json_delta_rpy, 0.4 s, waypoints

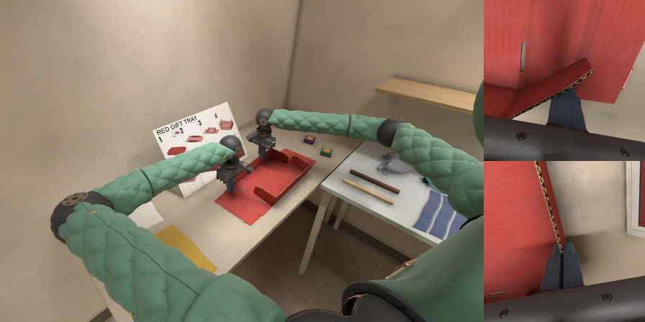R 896 -158 51, 0 0 -100, 91 42 0, 2. L 766 63 29, 0 0 -100, -41 91 0, 0. Base. Camera 79 349 701, 73 -36 -58, -42 -91 3

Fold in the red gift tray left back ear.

{"right": {"position": {"x": 0.0, "y": 0.2, "z": -2.7}, "rotation": {"roll": 0.1, "pitch": -0.1, "yaw": -0.2}, "grip": 0.00}, "left": {"position": {"x": -12.7, "y": -52.6, "z": 0.4}, "rotation": {"roll": 0.0, "pitch": 0.2, "yaw": 0.0}}}
